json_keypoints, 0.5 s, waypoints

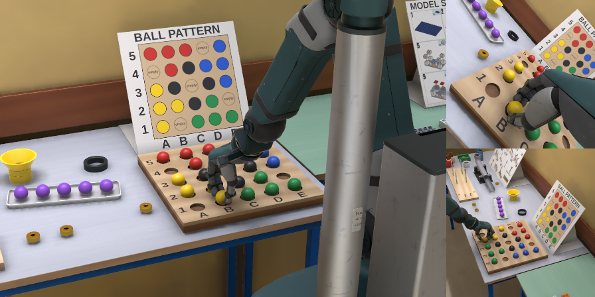R 508 56 807, 2 0 -100, 100 9 2, 23, tips 15 28 125, 24 66 125, 6 66 126. Base. Camera -686 645 1570, 80 -40 -44, -44 -90 1
{"arm": {"points": [505.5, 55.6, 926.9, 486.9, 53.8, 806.4, 530.1, 57.7, 807.5], "thumb": [15.2, 28.1, 124.7], "index": [23.9, 66.4, 125.3], "middle": [6.4, 66.5, 126.0]}, "base": [0.0, 0.0, 0.000]}

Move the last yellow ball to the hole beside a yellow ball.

{"arm": {"points": [507.9, 106.6, 936.9, 497.1, 104.2, 816.6, 525.1, 109.9, 817.4], "thumb": [15.9, 35.6, 123.1], "index": [23.3, 62.3, 124.4], "middle": [6.4, 62.0, 124.7]}, "base": [-0.1, 0.0, 0.000]}
